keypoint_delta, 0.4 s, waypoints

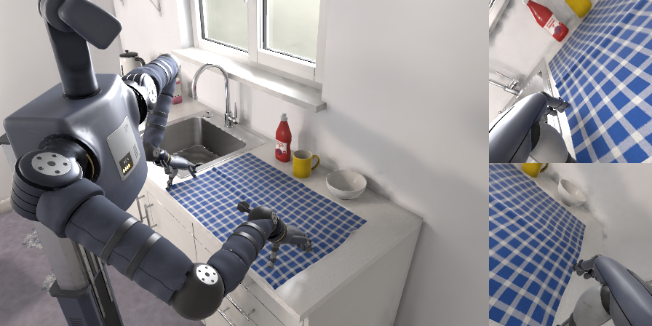R 99 799 794, 0 100 0, 78 0 62, 96, tips 15 -12 123, 21 106 124, 4 106 125, -13 107 122, -28 104 102. L -277 855 1273, -5 98 18, -81 6 -59, 96, tips 15 12 123, 21 -105 125, 4 -106 125, -13 -107 121, -28 -104 102. Camera 1789, -1 52 85, 100 3 0

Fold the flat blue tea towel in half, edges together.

R500500500t500500500m500499501 L491506512t500500500i500498499m500500500r500500500l500500500
